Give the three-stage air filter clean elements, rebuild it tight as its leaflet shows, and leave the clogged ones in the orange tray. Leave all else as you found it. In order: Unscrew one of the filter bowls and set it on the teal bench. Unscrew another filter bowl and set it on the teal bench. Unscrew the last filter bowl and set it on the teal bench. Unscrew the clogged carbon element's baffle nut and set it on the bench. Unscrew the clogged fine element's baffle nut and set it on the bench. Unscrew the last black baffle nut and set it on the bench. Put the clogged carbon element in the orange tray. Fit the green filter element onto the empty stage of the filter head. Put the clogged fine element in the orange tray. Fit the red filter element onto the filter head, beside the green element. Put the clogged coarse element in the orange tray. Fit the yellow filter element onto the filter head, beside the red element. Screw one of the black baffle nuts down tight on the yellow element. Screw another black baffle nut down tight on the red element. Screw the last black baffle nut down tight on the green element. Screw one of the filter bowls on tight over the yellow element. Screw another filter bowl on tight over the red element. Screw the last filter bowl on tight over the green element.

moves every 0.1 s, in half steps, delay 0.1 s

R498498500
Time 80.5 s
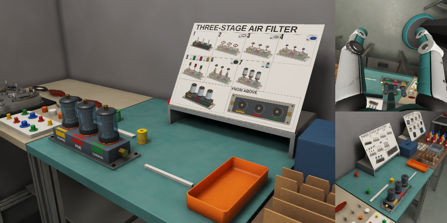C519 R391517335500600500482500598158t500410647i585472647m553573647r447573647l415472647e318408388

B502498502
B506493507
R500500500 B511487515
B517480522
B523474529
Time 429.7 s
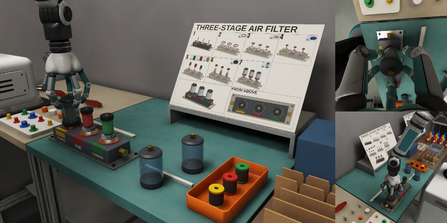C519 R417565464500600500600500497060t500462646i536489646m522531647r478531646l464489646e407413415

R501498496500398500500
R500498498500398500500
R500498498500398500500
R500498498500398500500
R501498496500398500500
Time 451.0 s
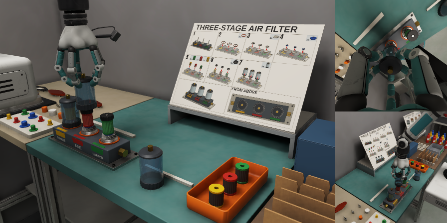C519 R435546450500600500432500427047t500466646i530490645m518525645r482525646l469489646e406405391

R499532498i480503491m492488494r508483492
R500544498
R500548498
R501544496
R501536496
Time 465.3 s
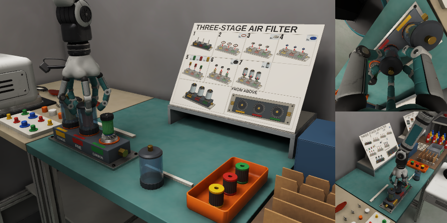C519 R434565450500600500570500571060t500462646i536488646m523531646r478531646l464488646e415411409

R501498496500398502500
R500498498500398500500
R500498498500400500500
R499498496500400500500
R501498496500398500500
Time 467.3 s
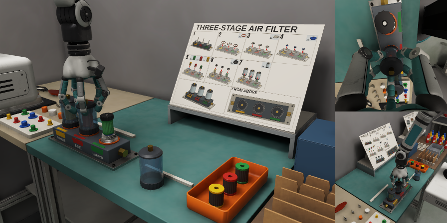C519 R435565450500600500403500523052t500467647i533489646m520527647r480528646l468490646e415411409

R500500498500590500500t500511495i483506493m489486492r509487493l516505493
R499500496500600500500t500516493i477508490m485480489r513482490l522506490
R499498496500604500500r512483491
R500498498500604500500i479506491m486482490
R500498498500604500500i480506491
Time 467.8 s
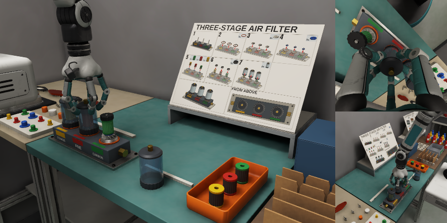C519 R434565450500600499450501586048t500468646i531490646m519526646r481526645l470490645e415411409

R500498498502604500500
R500498498502604500500
R500496498500604500500
R500496498500604500500
R500498498500604498500
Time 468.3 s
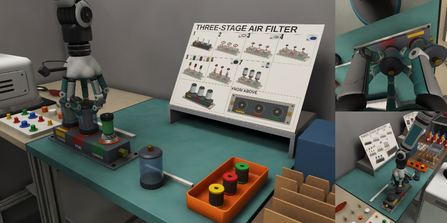C519 R435565450500600499544501590048t500468646i531490646m519526646r481525645l470490646e415411409

R500498498500602498500
R500496498502602500500
R500496498502604500500
R500498498500604498500
R500498498500604498500
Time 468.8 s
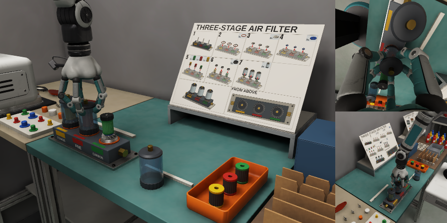C519 R434565449500600500599500513048t500468646i531489646m519526646r482526645l470491646e415411409

R500496498500604500500
R502496499500606500500t500515493i482513491m481487490r506480492l522498491
R500498498500488500500i485517492m477490491r501477492l523493491
Ri487522492m474494491r497475492l524488491
Ri488520492r500475491l526488490
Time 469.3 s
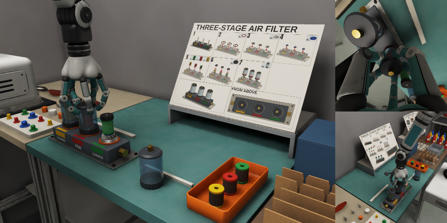C519 R434565450500600500586500449048t500468646i526483645m524521645r487530645l468498645e415411409

R498498493500496500500i488517492m482490491r506478490l527493489
hold
R499498496500500500500
hold
Ri488513493m483490491r507478490l528493489
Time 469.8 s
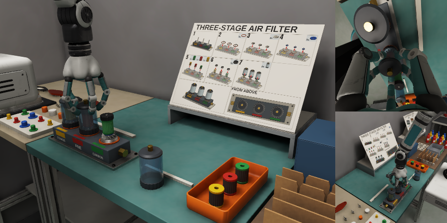C519 R435565450500600499593500464047t500468646i527489645m518524646r481527646l466492646e415411409

R499498496
R500498498500500500500
Ri489513493m482491491r507478490l529493488
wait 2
R499498496i490512494m483492492r508478490
R499498494t500508497i494505498m492495497r504489496l516499496
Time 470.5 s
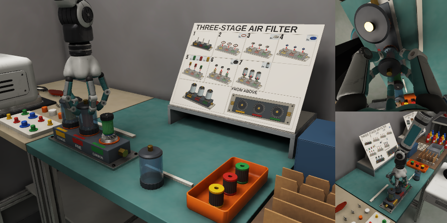C519 R435565450500600499594500465047t500468646i527491645m517524645r479526646l465491646e415412410

R496498491t500499500i500499500m500499500r500499500l501500500
R497498489502502500500m500501500r500501500l499500500
R496500491502500500500i500500499r499500500
R498500493t500499500i500501499m499501499l499499500
R498500493500500500500i500500499r498500500l499499500
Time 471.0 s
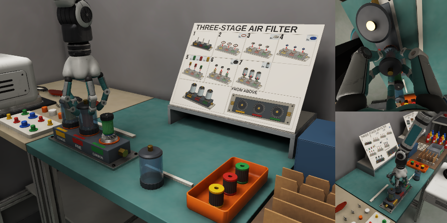C519 R434565450500600500594500466052t500466646i530490645m519526646r479528646l464492646e415411409

Rt500497500i501499500m500502499r497502500l497498500
R499498494l498499500
Ri501499500r499501500l500499500
R501490496t500498500i502499500m500503500r499501500l499500500
R501476496t500494500i508497500m504506501r497505500l496498500
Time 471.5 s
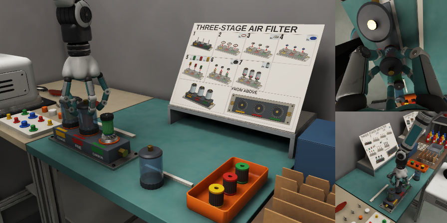C519 R434565449500600500594500466057t500463646i533489646m520528645r477530646l462490646e415411409

R499460496t500491500i512496500m507509501r495508500l493496500
R499448496t500490500i512497501m508509501r495508500l492495500
R509448488500488500500
R525454473500466500500
R544470455500448500500r500502500
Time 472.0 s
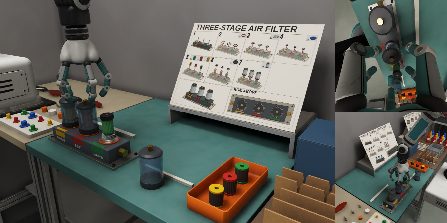C519 R436554448500600500596500473080t500452646i546485646m528538647r471538646l454485647e410407399

R558488438500438500500r500501500
R567500428500434500500
R569508426498434500500
R569514426498434500500
R570518424499434498500
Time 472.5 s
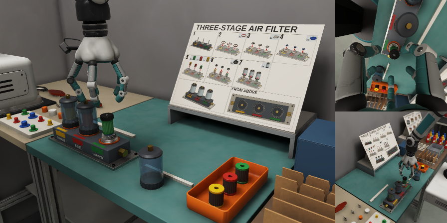C519 R452552431499600500595501531081t500451646i546485646m528539647r471539646l454485647e412405390

R572520425499436498500
R569522426499436498500
R569524426499434498500
R569528426498432500500
R567532428498430500500
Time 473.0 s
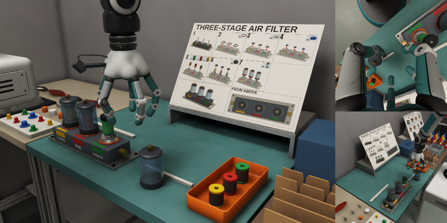C519 R472558411499600501559500581081t500451646i546485646m528539647r471539646l453485647e423408388

R555534441499436498500
R539534458499448498500
R520520478499470498500
R504506493
hold
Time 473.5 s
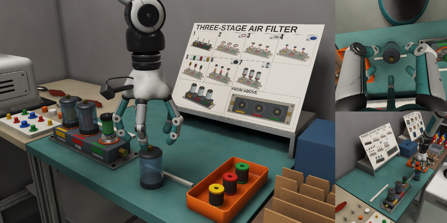C519 R483565400500600500518500598081t500451646i546485646m528539647r471539646l453485647e437413386

R498500500500500500500
hold
hold
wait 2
R498498500
R498498501
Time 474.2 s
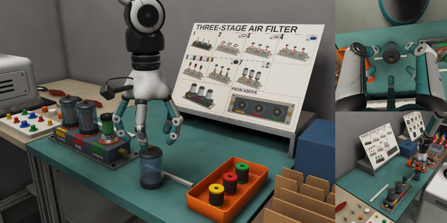C519 R483566400500600500518500598081t500451646i546485646m528539647r471539646l453485647e437413387

hold
hold
hold
R499524498t500503500i497501500m498497500r502497500l503501500
R499548498t500506500i494502500m496494500r504495500l507502500
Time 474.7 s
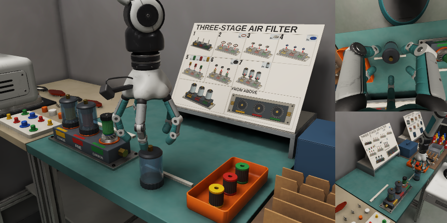C519 R483566400500600500518500598081t500451646i546485646m528539647r471539646l454485647e437413387

R500554498t500509500i491503500m494492500r506492500l510503500
R500546498t500511500i489503500m493491500r506491500l511503500
R498528500t500511500i489503500m493491500r507491500l511503500
R498512500t500508500m496494500
Rt500504499i494502498m496494498r504494498l507502498
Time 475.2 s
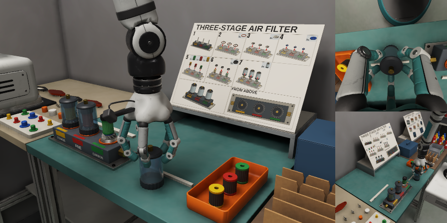C519 R483578400499600500518500598053t500466646i533489647m520528647r480528647l467489647e448420390

Rt500509496i487504494m491488494r508489494l513505494
Rt500515493i479507490m487481489r512483490l521507490
R499500498m487482490r512483491l521507490
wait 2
R498492500
R498482500500496500500
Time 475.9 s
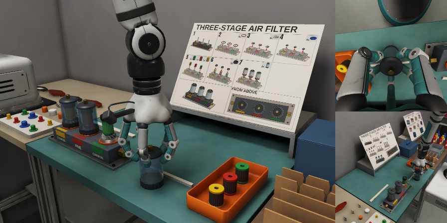C519 R483578400500600500518500598048t500468645i531490645m519526646r481526645l470490646e449420390

R498460501500474500500
R495436503500450500500
R487416511500428500500m486484491r510481491l520510491
R478408522500412500500
R467412535500404500500l520512490
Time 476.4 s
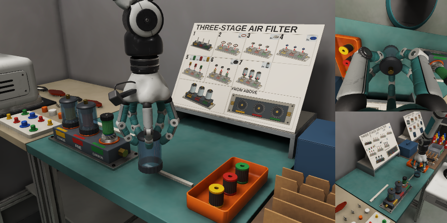C519 R481565402500600500483500599048t500468645i529490645m519525646r483527646l470487646e436412387

R458420547500402500500
R449436560500404502500i483505492r509480491
R442450568500404502500
R437464573501404502500
R435474575501404502500
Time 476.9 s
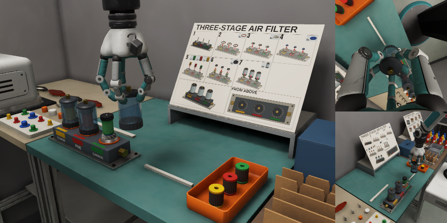C519 R469545416501600499411501546048t500468645i529490645m519525646r482527646l469488646e412404383

R437484571501402502500m486485491r509479490l520513489
R446492563502406500500
R460506548502420500500
R474518531501438502500
R488522514501466502500t500513495r508479490l520514489
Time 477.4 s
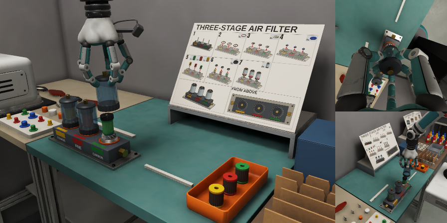C519 R453542433501600499408501462048t500468645i529490645m519525646r482527646l469488646e406404383

R497518503
R500510498
R500504498i483505493r507478490
hold
hold
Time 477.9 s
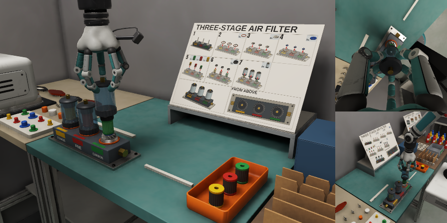C519 R452546435500600500414500448048t500468645i529491645m518525646r482527646l469488646e409404387

R501504496
R503512495
R503526495i484504493r507478490l520515489
R501538496
R500546498
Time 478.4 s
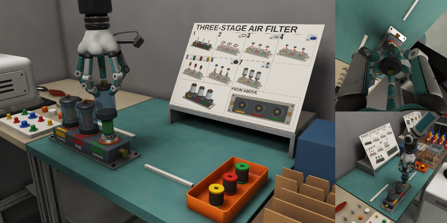C519 R452549435500600500414500448048t500468645i529491645m518525646r481527646l469488646e411405389

R500546498
R500540498
R500534498i485504493l520516488
R500522498
R499512498
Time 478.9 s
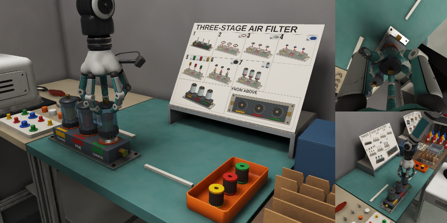C519 R452561435500600500414500448048t500469645i529491645m518525646r481527646l469489646e419409399

hold
hold
Rt500512495i486503494m487485491r506477490l520517488
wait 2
R500500498
hold
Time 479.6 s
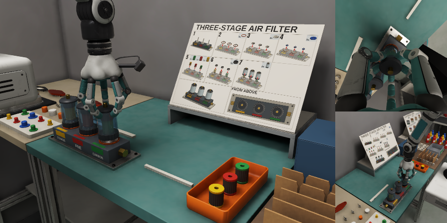C519 R452563435500600500414500448048t500469645i529491645m518525646r481527646l469489646e421409400

R500502498500502500500
R501504496500512500500
R501504496500526500500
R499500498500550500500
R499502498500580500500
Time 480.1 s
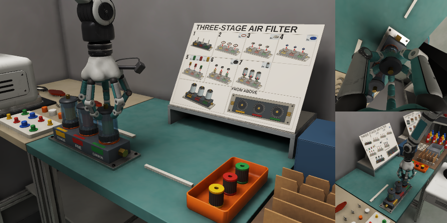C519 R452563435500600500410500457048t500468645i529490645m518525646r481527646l469489646e421410401

R499502498500598500500i487503495m486486492r505476490l519517488
R499500498500604500500
R498500500500604500500
R498502500500604500500
R498502500500604500500
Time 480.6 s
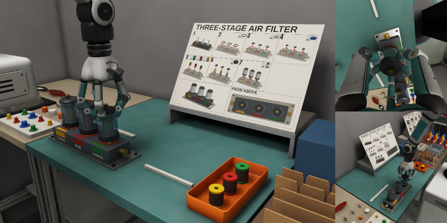C519 R452564435500600500409500542048t500468645i529490645m518525646r481527646l469489646e421410401

R498500500500604500500
R498500500500604500500
R498502500500604500500
R500500500500604500500
R500500500500604500500
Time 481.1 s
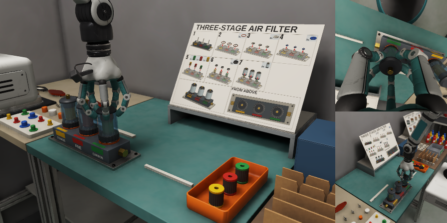C519 R451564435500600500486500599048t500468645i529490645m518525646r481527646l468489646e421410401

R500502500500604500500
R500500500500604500500
R500500500502604500500
R500500500502604500500
R500500498500604502500i489503496m487487492r505476489l520518488
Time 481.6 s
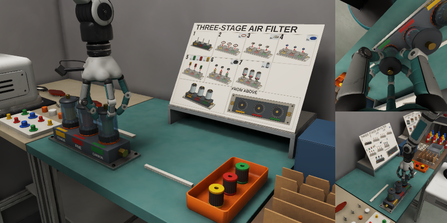C519 R451564436500600500575500566048t500468645i528490645m518525646r481527646l468489646e421410401

R500500498500604502500
R500500498500604500500
R500500498500604500500
R500500498500604500500
R500500498500604500500
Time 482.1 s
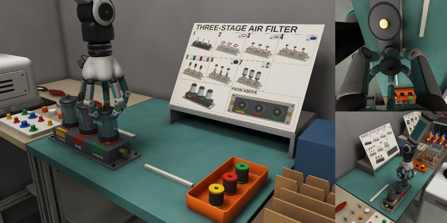C519 R452564436500600500597500474048t500469645i529491645m518526646r480527646l468489646e421410401

R501500496502604500500
R501500496502604500500
R499500496500604500500
R499500496500604500500
R499500498500604500500
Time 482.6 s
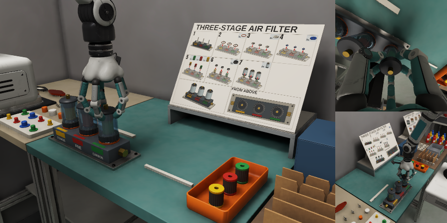C519 R452564435500600500531500405048t500469645i529491645m518526646r480527646l468489646e422410401

R499500498500604500500
R499500498500580500500
R499500498500538500500
hold
hold
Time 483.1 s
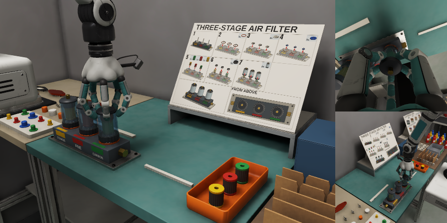C519 R452564435500600500457500410048t500469645i529491645m518526646r480527646l468489646e422410401

R500498498500500500500
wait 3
R498500500500498500500t499510496i491501496m488489493r506479491l518514490
R496500499500496500500t500504499i496501499m495495498r503491497l508506497
R496500499500494500500t500499500i500499500m500499500r500500501l499500500
R496500499500494500500m500501500r499500500
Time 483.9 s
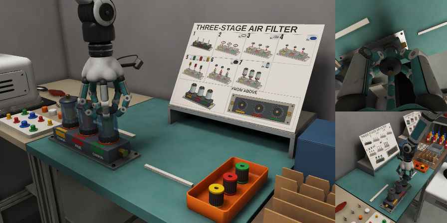C519 R452564435500600500458499409049t500468645i529491645m518526646r481527646l469488646e422410401

R496500499500492500500t500499500i500499500r499500500l499501500
R496502499502484500500i500500499m500501500r499500500l499501500
R498502500502452500500t500498500i501499500m501501500r498502500l497500500
R499500498500416500500t500498500i501499500m501501500
R499498498500400500500i501498500r499501500l499500500
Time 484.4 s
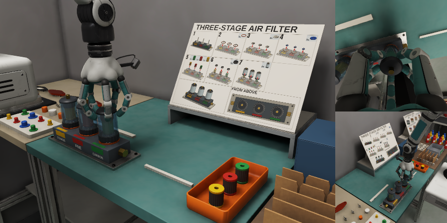C519 R452564435500600500476500403053t500466646i533491646m519528646r479529646l466489646e422410401

R499498498500398500500i500499499m500501499
R500500498500398500500m500500499
R500500498500398500500
R500498498500398500500
R500498498500398500500
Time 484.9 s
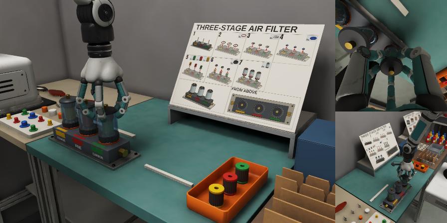C519 R452564435500600500566500425056t500464646i533489645m520529646r478530646l465488646e422410402

R500500498500398500500t500499500i502499501m502501501l499500500
R500500498500398500500t500498500i503499501m502502501r499501500
R499498498500398502500i503499501
R499498498500398502500t500498501
R501500496502398500500m501501500l499500500
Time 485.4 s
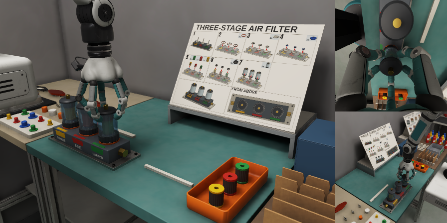C519 R451564435500600499599500513059t500463646i535488646m522530646r478531646l464488646e422410402

R501500496502398500500
R500498498500398500500
R500498498500398500500
R500498498500398500500
R500500498500398500500
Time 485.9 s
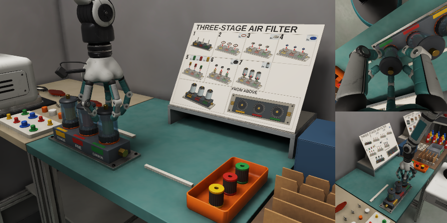C519 R452564435500600500545500589061t500462647i536488646m523531646r478531646l464488646e422410402

R500500498500398500500
R499498498500398500500
R499498498500398500500
R500500498500398500500
R500500498500402500500
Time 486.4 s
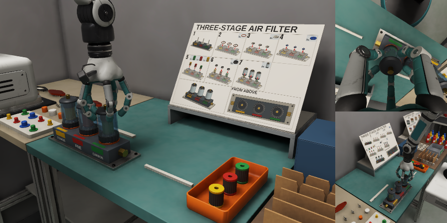C519 R451564435500600500452500588061t500462647i536488646m523531646r478531646l464488646e422410402

R500498498500436500500
hold
hold
hold
hold
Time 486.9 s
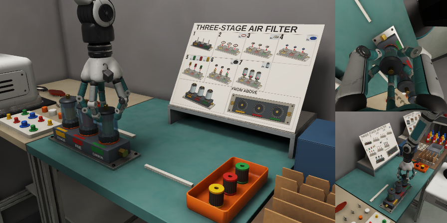C519 R452564435500600499417500556061t500462647i536488646m523531646r478531646l464488646e422410402

hold
R501500496
hold
R501498496
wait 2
R499500498502502500500t500502500m500499500
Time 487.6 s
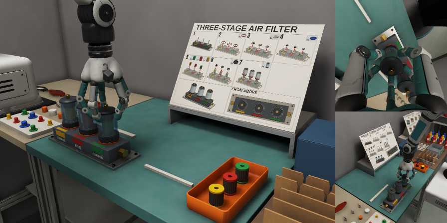C519 R452564435500600499417500556061t500462647i536488646m523531646r478531646l464488646e422410402

R499500498502506500500t500505500i497501500m497496500r502497500l504501500
R500498498500510500500t500505500m495494500r504494500l507502500
R500498498500512500500t500505500i496501500m497496500r502497500l504501500
R500498498500522500500t500501499i496501500m497496500r503497500l504501500
R501498496500538500500t500500499i496502500m500501500r503496500l499500500
